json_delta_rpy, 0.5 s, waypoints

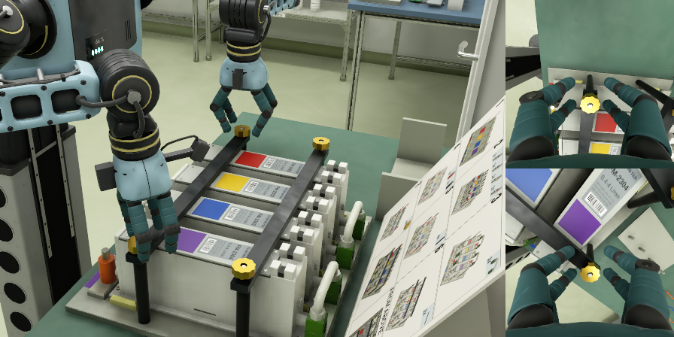R 364 -314 155, 6 6 -100, 70 -72 0, 39, tips 19 -28 131, 19 27 131, -19 28 131, -19 -28 131. L 350 70 156, -1 8 -100, 100 9 0, 38, tips 19 27 131, 19 -27 131, -19 -28 131, -19 28 131. Base. Camera 710 -896 636, -29 82 -49, 94 35 3

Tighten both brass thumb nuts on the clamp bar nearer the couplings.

{"right": {"position": {"x": -19.7, "y": 3.3, "z": -0.3}, "rotation": {"roll": 0.4, "pitch": -0.1, "yaw": 73.1}, "thumb": {"thumb_x": 0.0, "thumb_y": -0.2, "thumb_z": 0.0}, "index": {"index_x": 0.0, "index_y": 1.0, "index_z": 0.0}, "middle": {"middle_x": 0.0, "middle_y": -1.0, "middle_z": 0.1}, "ring": {"ring_x": 0.0, "ring_y": -0.3, "ring_z": -0.3}}, "left": {"position": {"x": -14.4, "y": -14.0, "z": -0.6}, "rotation": {"roll": 0.0, "pitch": 0.3, "yaw": 74.5}, "thumb": {"thumb_x": 0.0, "thumb_y": 0.2, "thumb_z": 0.0}, "index": {"index_x": 0.0, "index_y": -0.3, "index_z": 0.1}, "middle": {"middle_x": 0.0, "middle_y": 0.4, "middle_z": -0.1}, "ring": {"ring_x": 0.0, "ring_y": -0.2, "ring_z": -0.1}}}
